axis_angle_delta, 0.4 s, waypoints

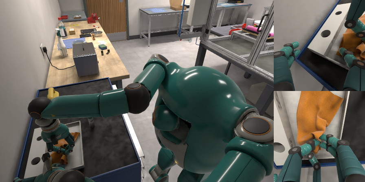R 522 -174 37, -4 1 -100, -98 20 4, 0, tips 0 -7 143, 12 6 145, -12 6 145. L 625 -120 43, 45 -73 -52, -88 -28 -37, 104, tips 0 62 145, 12 -60 147, -12 -60 147. Base. Camera 472 309 619, -42 -69 -60, -85 53 -1

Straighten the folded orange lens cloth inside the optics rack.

right position: -0.2 -0.1 0.1; rotation: 0.24 -0.97 0.00 0.7; gripper: 1.8; thumb: 0.0 -1.1 0.2; index: 0.0 1.0 0.1; middle: 0.0 1.1 0.1
left position: 0.0 0.0 -0.3; rotation: 0.87 -0.47 -0.13 0.5; gripper: 10.8; thumb: 0.0 0.4 -0.1; index: 0.0 0.0 0.0; middle: 0.0 0.0 0.0
base: 0.0 0.0 0.0
